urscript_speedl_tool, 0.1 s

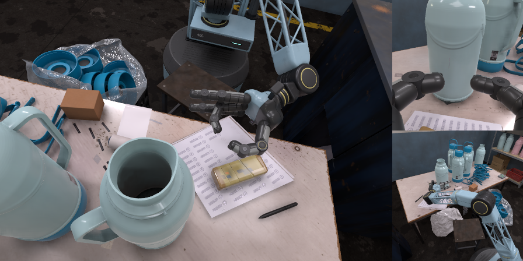R 116 431 240, -77 10 -63, -64 -1 77, 33, tips 0 -29 158, 30 125 157, 0 27 160, -30 124 157. Camera 1237, 10 85 51, 99 -12 0

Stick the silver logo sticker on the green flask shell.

speedl(in_tool([0.106, 0.019, -0.118, 0.28, -0.30, 0.00]), a=5)
rq_move(170)
set_thumb([0.000, -0.033, 0.035])
set_index([0.000, 0.000, 0.000])
set_middle([0.000, 0.037, 0.035])
set_ring([0.000, 0.000, 0.000])
